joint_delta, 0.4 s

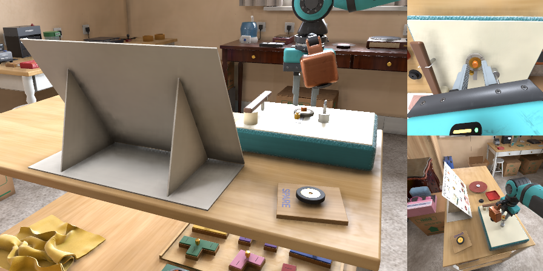R joints 2 0 104 0 76 -100, 648 -25 100, 0 0 -100, -99 -13 0, 30. Camera 604 861 341, 30 -88 -36, -95 -32 -2

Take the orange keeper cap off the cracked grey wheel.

R501502510500488499500
